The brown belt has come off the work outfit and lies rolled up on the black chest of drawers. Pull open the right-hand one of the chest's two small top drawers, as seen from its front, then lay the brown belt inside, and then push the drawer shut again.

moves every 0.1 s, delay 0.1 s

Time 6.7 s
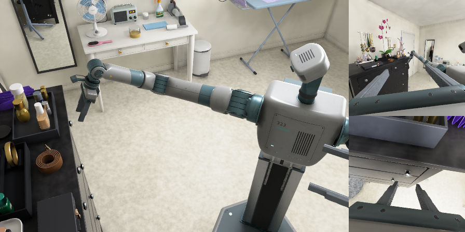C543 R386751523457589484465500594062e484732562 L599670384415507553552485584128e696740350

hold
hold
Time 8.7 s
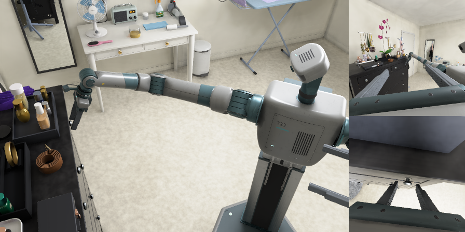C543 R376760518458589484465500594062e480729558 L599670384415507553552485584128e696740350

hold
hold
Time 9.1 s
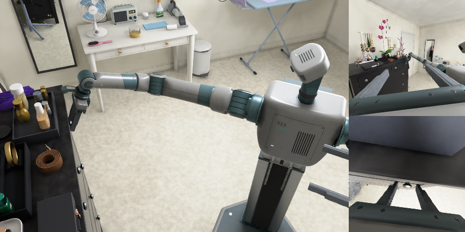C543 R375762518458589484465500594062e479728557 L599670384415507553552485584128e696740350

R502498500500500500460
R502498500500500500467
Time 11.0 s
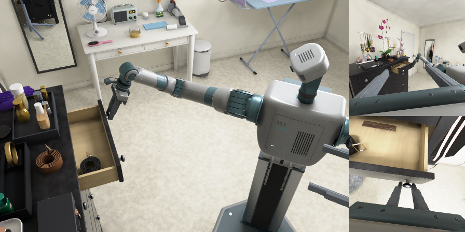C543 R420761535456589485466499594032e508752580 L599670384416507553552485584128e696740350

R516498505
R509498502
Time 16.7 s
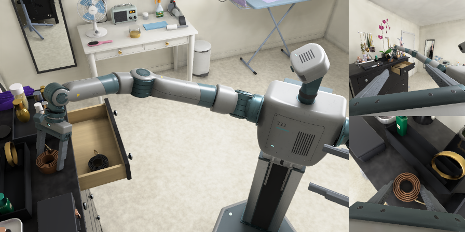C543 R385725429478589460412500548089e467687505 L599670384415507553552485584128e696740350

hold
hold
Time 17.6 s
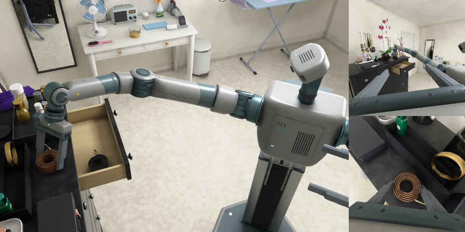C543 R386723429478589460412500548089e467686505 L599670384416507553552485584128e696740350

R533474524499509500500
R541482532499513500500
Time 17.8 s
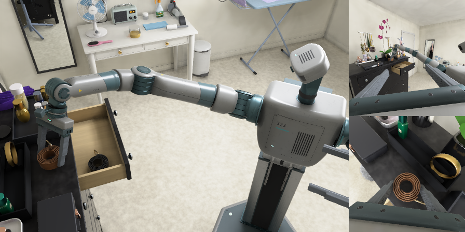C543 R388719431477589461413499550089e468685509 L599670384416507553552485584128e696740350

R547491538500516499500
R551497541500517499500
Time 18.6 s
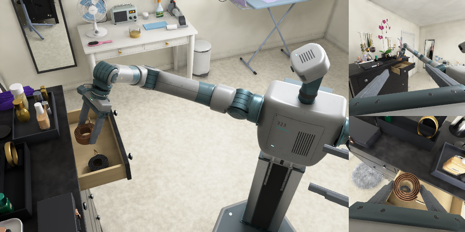C543 R416717459462588472440500580089e471708541 L599670384416507553552485584128e696740350

R492529564500520499500e511541522
R484530563501519499500e512538520
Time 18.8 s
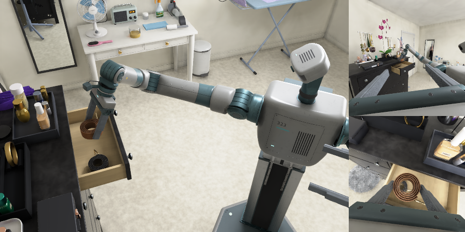C543 R417721470460588476450500587089e472716545 L599670384416507553552485584128e696740350

R480530562501519499500e512538516
R479530562501518500500e512535514
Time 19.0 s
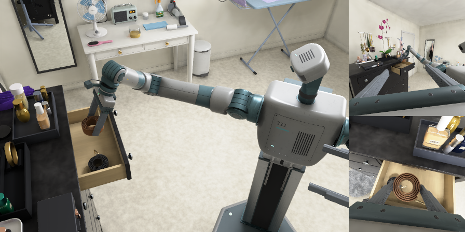C543 R414727480458589481460501592089e474723548 L599670384416507553552485584128e696740350

R479532561501518500500
R479532560501518500500e515525518
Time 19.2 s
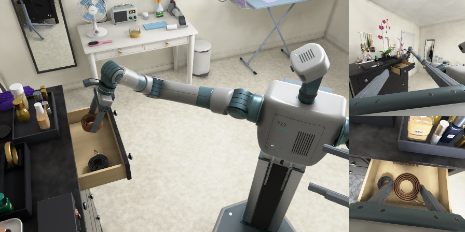C543 R410732490456589485470501595089e476729551 L599670384416507553552485584128e696740350

R480534552501516500500e515518519
R482537540501512500500
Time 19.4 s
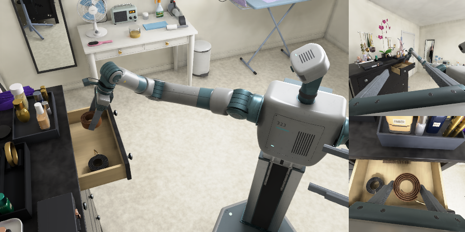C543 R407737500455589490479501598089e479735553 L599670384416507553552485584128e696740350

R486535525
R490528512
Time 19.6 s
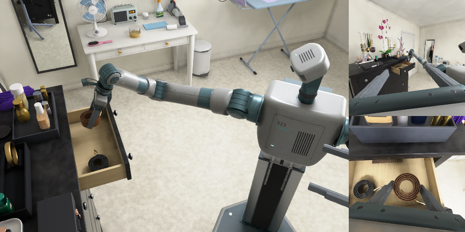C543 R403743507455589494487500599089e481737557 L599670384416507553552485584128e696740350

R495517504500501501500
R499508501
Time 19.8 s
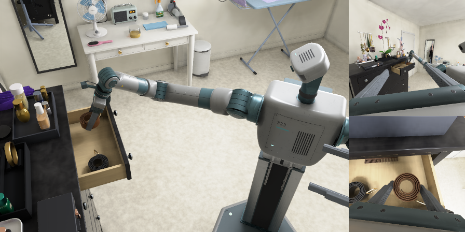C543 R401749510455589495490500599089e483740558 L599670384415507553552485584128e696740350

hold
hold
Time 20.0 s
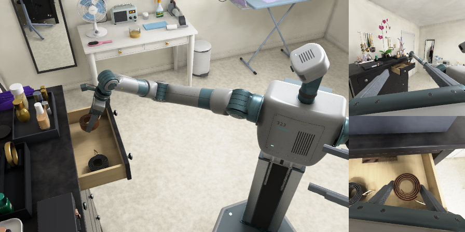C543 R400751510454589495490500600089e483741558 L599670384415507553552485584128e696740350

hold
hold
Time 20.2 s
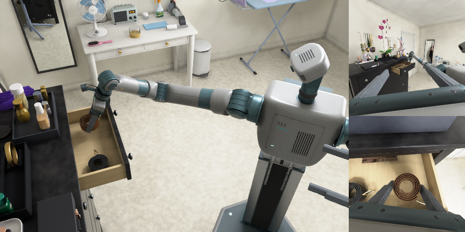C543 R400752510454589495490500600089e484741558 L599670384416507553552485584128e696740350

hold
R501499500
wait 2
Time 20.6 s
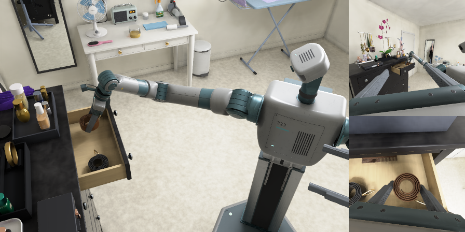C543 R400752510454589495490500600089e483741558 L599670384416507553552485584128e696740350

hold
R502507501
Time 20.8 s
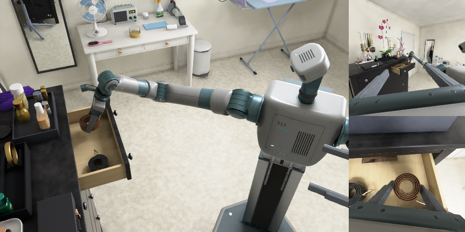C543 R400752510454589495490500600089e483741558 L599670384416507553552485584128e696740350

R502516501
R502526501
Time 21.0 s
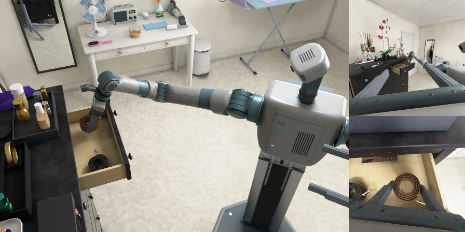C543 R400753510454589495490500600089e484741559 L599670384416507553552485584128e696740350

R501529501
R501526501
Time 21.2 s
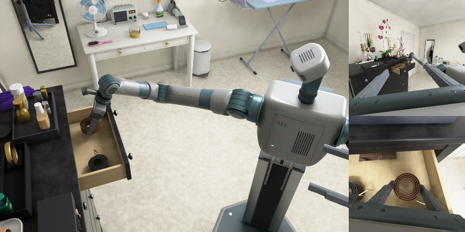C543 R400758510454589496490500600089e485743559 L599670384415507553552485584128e696740350

R502519501
R502514500
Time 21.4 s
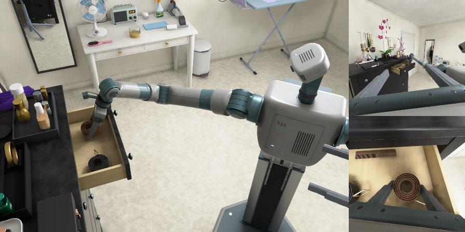C543 R400763510454589496490500600089e486746560 L599670384415507553552485584128e696740350

R502511500
R502507500
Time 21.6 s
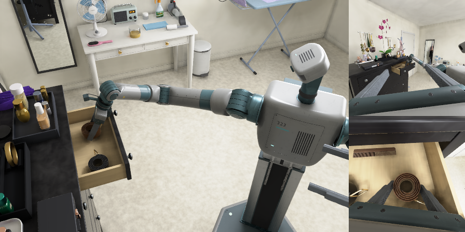C543 R400765510454589495490500600089e487747561 L599670384416507553552485584128e696740350

R502503501500500500517
hold
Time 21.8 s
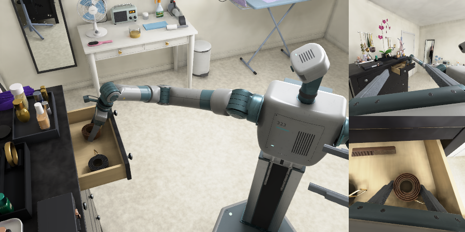C543 R400767510454589495490500600089e488748561 L599670384415507553552485584128e696740350

hold
hold
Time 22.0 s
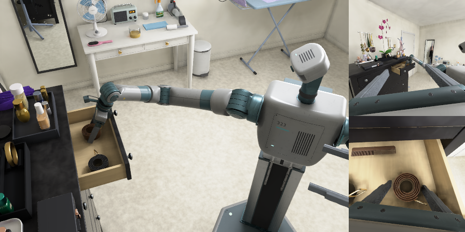C543 R400767510454589496490500600106e488748561 L599670384415507553552485584128e696740350

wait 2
R506490501
R511480501
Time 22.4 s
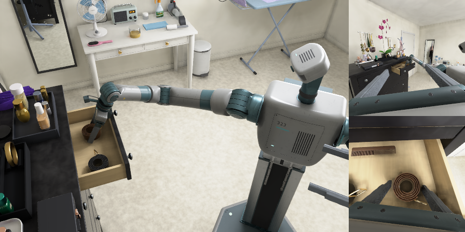C543 R400767510454589496490500600106e488748561 L599670384416507553552485584128e696740350

R517465502e496489501
R522453503500498500500e496480505
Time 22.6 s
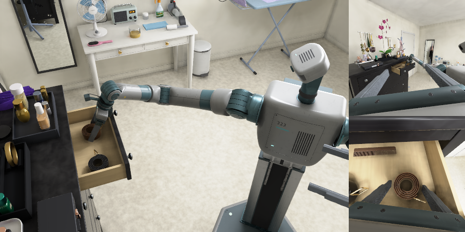C543 R401764510454589495490500600106e488748561 L599670384416507553552485584128e696740350

R524442505500492500500e496470509
R526438506500485500460e496470508
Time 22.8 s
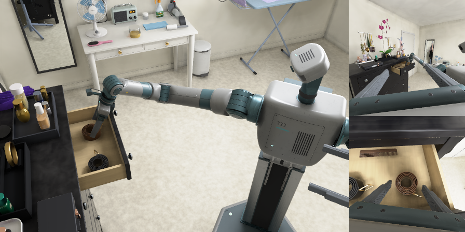C543 R405756511454589495489500599106e487746562 L599670384416507553552485584128e696740350

R533445510501480499460e502478512
R542458515501478499460e509490516
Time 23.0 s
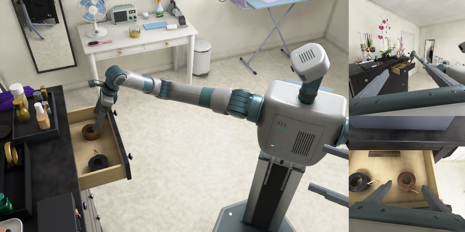C543 R409745512455589491480500598089e487741564 L599670384416507553552485584128e696740350

R552476521501478499460e519503523
R560490526500479499460e529514529
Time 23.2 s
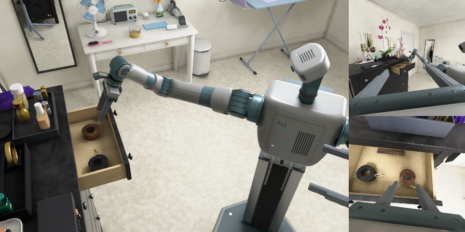C543 R416739514456589485468500595050e488738566 L599670384416507553552485584128e696740350

R561502528500479499479e536518533
R558512527500480499500e540523532
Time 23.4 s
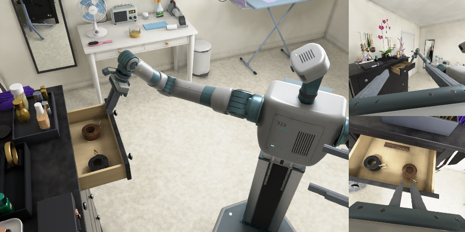C543 R426738518458589480457500590014e492740570 L599670384416507553552485584128e696740350

R544528521500485499500e540526527
R529542513500491499500
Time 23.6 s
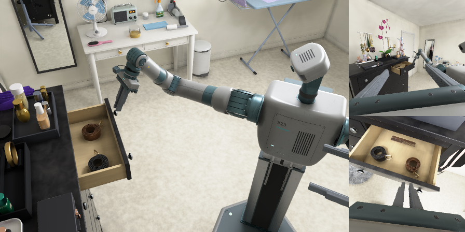C543 R435740523461589476447499585014e499744576 L599670384416507553552485584128e696740350

R513548505
R501546500
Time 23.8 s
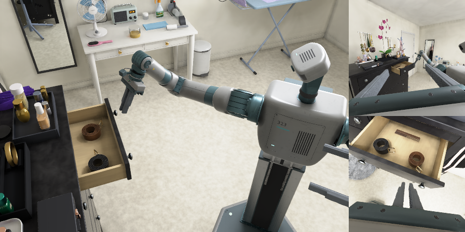C543 R439747525462589474443500582014e505748580 L599670384416507553552485584128e696740350

R490533496
R483521494
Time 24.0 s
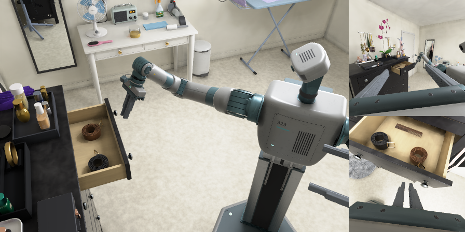C543 R439755525463589474442500582014e510753581 L599670384416507553552485584128e696740350

R477509492
R474504490
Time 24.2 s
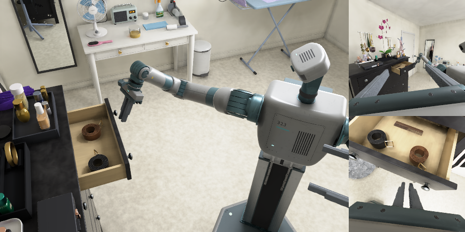C543 R435758523463589474442500582014e510754581 L599670384416507553552485584128e696740350

R467500487500503501500
R460500485499506502500
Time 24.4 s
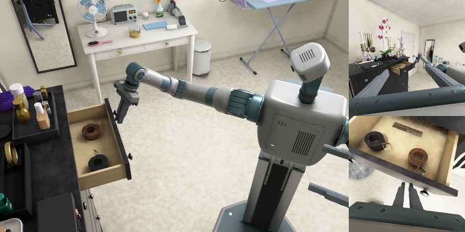C543 R431759522464589474442500582014e508753580 L599670384416507553552485584128e696740350

R450500481499508502500
R443500479499509502500
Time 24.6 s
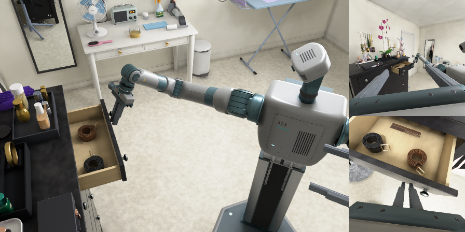C543 R424759519462589475445500584014e504751578 L599670384415507553552485584128e696740350

R440500477499510502500
R439500477499510503500
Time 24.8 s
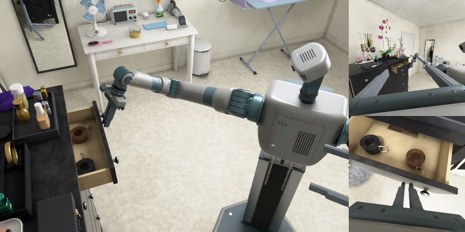C543 R414759515460589476450500586014e499748574 L599670384415507553552485584128e696740350

R440500478499510503500
R442500479499510503500
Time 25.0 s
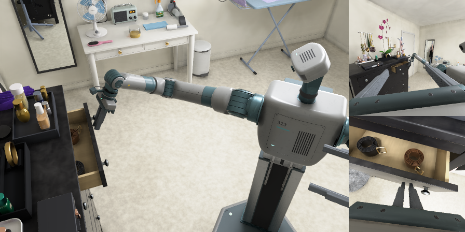C543 R404759511458588478455501589014e493744570 L599670384415507553552485584128e696740350

R448499481499509503500
R457499484500507503500
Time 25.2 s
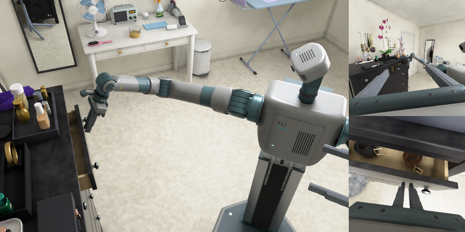C543 R394760507456588480460501592014e488739565 L599670384415507553552485584128e696740350

R468498488500505502500
R478498492
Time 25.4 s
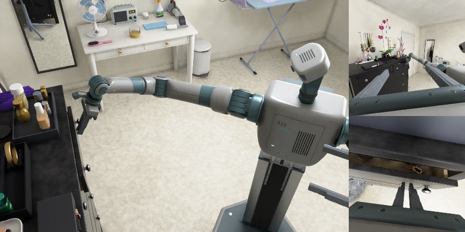C543 R387760505454587482464500593014e484735561 L599670384415507553552485584128e696740350

R484498494
R487498495
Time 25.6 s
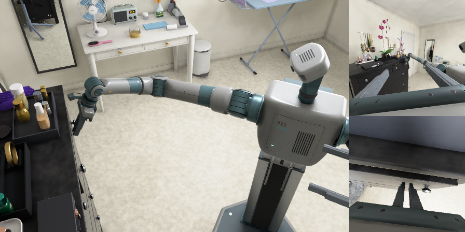C543 R383760503454587483465500594014e481732558 L599670384415507553552485584128e696740350

R488498496
R489498496
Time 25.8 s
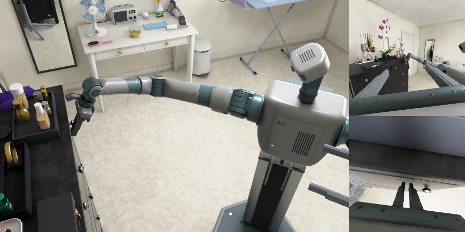C543 R381760502454587483465500594014e480730557 L599670384415507553552485584128e696740350

hold
R496498499
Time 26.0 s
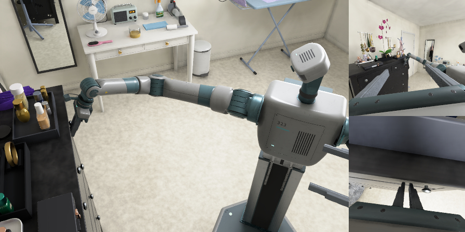C543 R379760502454587483465500594014e479729556 L599670384415507553552485584128e696740350

hold
hold
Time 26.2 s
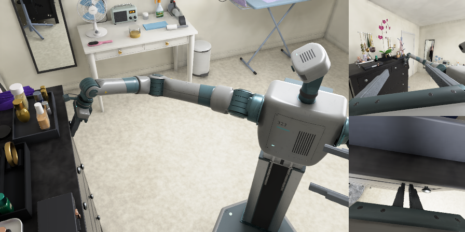C543 R379760502454587483465500594014e479728555 L599670384416507553552485584128e696740350

hold
R505496502
R513495505499500502540
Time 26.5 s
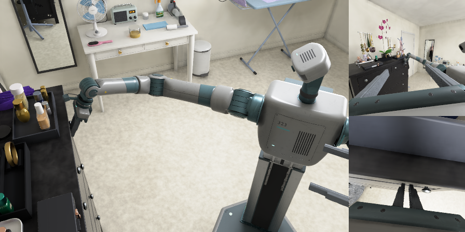C543 R379760502455587483465500594014e478728555 L599670384416507553552485584128e696740350

R526491510500500501540
R539487514500500499540e514516518
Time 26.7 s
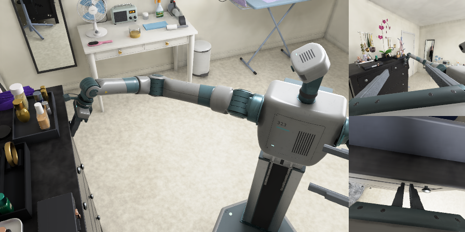C543 R380759502454587483465500594031e479729556 L598670384415507553552485584128e696740350

R548480518501500497540e514513518
R552476519502500495540
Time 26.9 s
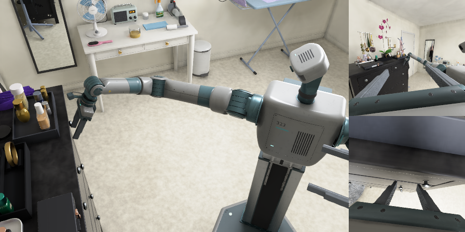C543 R385758504454587483465500594071e482733559 L598670384416507553552485584128e696740350

R549476518502500495534
R543478515502500495500
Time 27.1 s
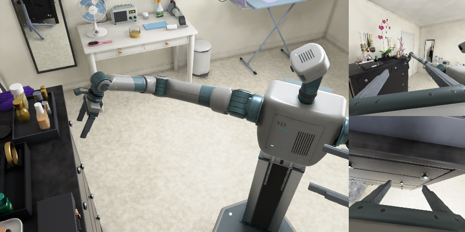C543 R393754507455588483465500594111e484735562 L599670384416507553552485584128e696740350

R534484512502500495500
R525487510
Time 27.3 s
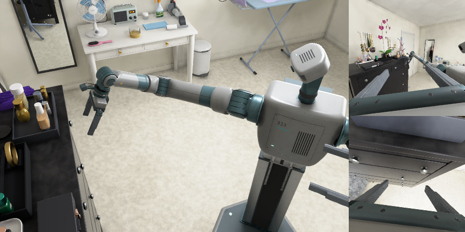C543 R400751510457589484465500594128e486736564 L599670384416507553552485584128e696740350

R516492506
hold
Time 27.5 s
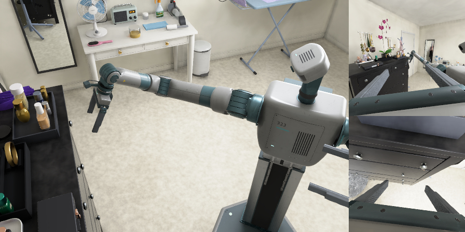C543 R405748511459590485465500594128e486737565 L599670384416507553552485584128e696740350

hold
hold
